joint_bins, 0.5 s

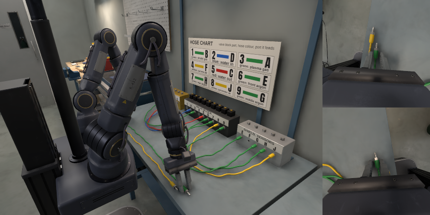R joints -22 34 -42 138 -67 20 148, 277 -336 15, -4 -35 -94, -99 12 0, 22. L joints -3 32 -21 127 -48 43 124, 273 341 19, -30 31 -90, 95 13 -28, 21. Torso joints 531. Base. Camera -25 -769 575, 43 81 -41, 87 -49 -7

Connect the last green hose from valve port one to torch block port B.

129 128 129 128 129 128 128 0 128 128 128 128 128 128 128 1 128 128 128 128
